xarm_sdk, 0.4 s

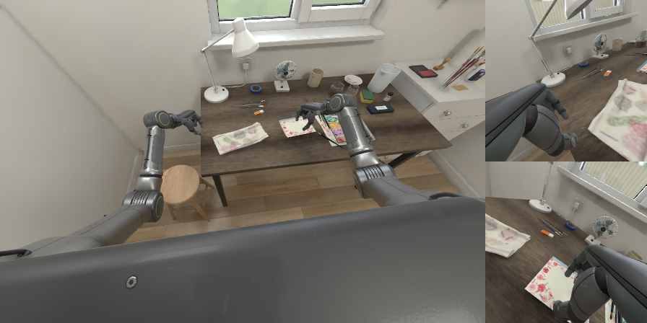R 715 -412 77, 0 13 -99, 97 24 3, 34, tips 18 20 148, 18 92 149, 8 52 88, -12 48 78, -25 47 71. L 738 133 84, 0 -39 -92, -96 24 -10, 18, tips 18 -31 148, 18 -81 149, 8 -52 88, -12 -48 78, -25 -46 71. Camera 124 -11 728, 51 -7 -86, -13 -99 0
right.set_servo_cartesian([715.0, -412.4, 76.7, 178.2, -7.6, 103.9])
right.set_gripper_position(255)
right.move_thumb(17.5, 19.8, 147.5)
right.move_index(18.0, 91.7, 149.0)
right.move_middle(7.6, 51.9, 88.5)
right.move_ring(-11.6, 47.9, 78.3)
right.move_little(-25.1, 46.9, 70.6)
left.set_servo_cartesian([738.5, 133.1, 84.1, -173.5, -21.8, -106.5])
left.set_gripper_position(132)
left.move_thumb(17.8, -30.7, 148.4)
left.move_index(18.2, -80.7, 149.4)
left.move_middle(7.8, -51.8, 88.3)
left.move_ring(-11.6, -48.0, 78.4)
left.move_little(-25.4, -46.4, 71.0)

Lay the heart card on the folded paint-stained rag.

right.set_servo_cartesian([704.2, -428.4, 54.7, 180.6, -6.0, 98.5])
right.set_gripper_position(256)
right.move_thumb(17.6, 19.5, 147.6)
right.move_index(17.3, 91.4, 148.9)
right.move_middle(7.6, 51.8, 88.5)
right.move_ring(-11.7, 48.3, 77.8)
right.move_little(-24.8, 46.9, 70.8)
left.set_servo_cartesian([738.7, 133.4, 83.9, -173.5, -21.8, -106.5])
left.set_gripper_position(135)
left.move_thumb(17.7, -30.8, 148.4)
left.move_index(18.0, -80.3, 149.4)
left.move_middle(7.7, -51.6, 88.3)
left.move_ring(-11.6, -48.0, 78.5)
left.move_little(-24.5, -46.2, 71.1)
